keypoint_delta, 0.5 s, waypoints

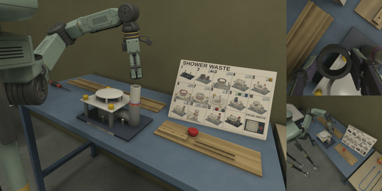R -19 190 754, 17 98 3, 8 1 -100, 56. Base. Camera 1252, 3 37 93, 100 -7 0

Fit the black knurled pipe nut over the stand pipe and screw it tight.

R498482377504498494514497513 B500500500
